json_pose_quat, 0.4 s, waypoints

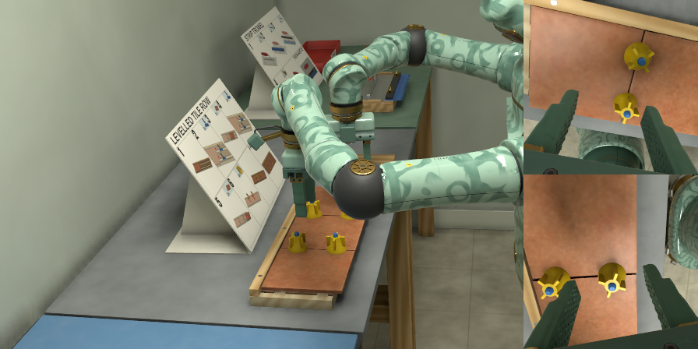R 499 -108 125, 0 0 -100, -99 -16 0, 60. L 547 115 150, 0 0 -100, -2 -100 0, 60. Base. Camera 198 1488 799, 28 -88 -38, -96 -26 -10
{"right": {"position": [0.499, -0.108, 0.125], "rotation": [0.003, -0.762, 0.648, 0.000], "gripper": 0.060}, "left": {"position": [0.547, 0.115, 0.150], "rotation": [0.001, 1.000, -0.012, 0.002], "gripper": 0.060}, "base": [0.000, 0.000, 0.000]}

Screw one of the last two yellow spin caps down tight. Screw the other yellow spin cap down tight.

{"right": {"position": [0.500, -0.163, 0.164], "rotation": [0.000, -0.665, 0.747, 0.002]}, "left": {"position": [0.530, 0.133, 0.171], "rotation": [0.000, 1.000, -0.012, -0.003]}}
